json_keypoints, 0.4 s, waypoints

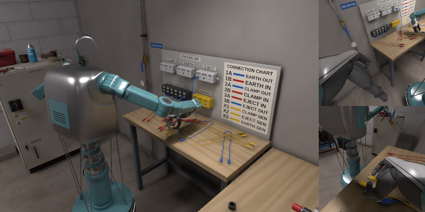R 340 -423 48, -58 5 -82, 7 100 0, 13, tips 17 27 106, 18 67 108, 7 43 74. L 307 350 230, -18 -38 -91, -91 42 0, 96, tips 15 12 123, 21 -106 124, 4 -106 125. Base. Camera -716 -1128 790, 73 55 -41, 58 -81 -6
{"right": {"points": [409.3, -428.9, 145.8, 338.9, -439.8, 47.9, 341.3, -407.0, 48.0], "thumb": [17.4, 27.0, 106.2], "index": [17.5, 66.6, 107.6], "middle": [6.7, 43.2, 73.7]}, "left": {"points": [327.9, 395.8, 338.9, 254.2, 374.0, 230.0, 359.5, 325.5, 230.2], "thumb": [15.2, 12.0, 123.1], "index": [21.2, -105.7, 124.2], "middle": [4.1, -106.2, 125.3]}, "base": [0.0, 0.0, 0.000]}

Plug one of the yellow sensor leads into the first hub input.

{"right": {"points": [408.1, -428.8, 127.5, 337.8, -440.0, 29.5, 340.3, -407.0, 29.5], "thumb": [17.3, 27.0, 106.2], "index": [17.0, 67.1, 107.7], "middle": [6.7, 43.2, 73.8]}, "left": {"points": [328.0, 396.5, 338.7, 253.6, 373.9, 230.5, 359.0, 325.5, 230.3]}, "base": [-0.1, -0.1, 0.000]}
